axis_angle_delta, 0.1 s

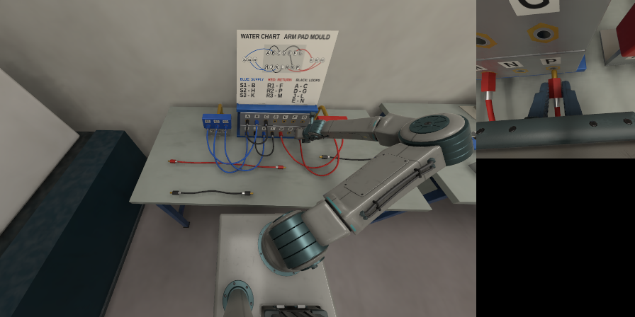R 618 -202 861, 57 -1 -82, -2 -100 0, 19. Base. Head 0 55. Camera -4 150 1537, 57 0 -82, 0 -100 0

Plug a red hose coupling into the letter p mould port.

position: 0.3 0.0 0.0; gripper: 0.0
base: 0.0 0.0 0.0
head: 0.0 -0.1
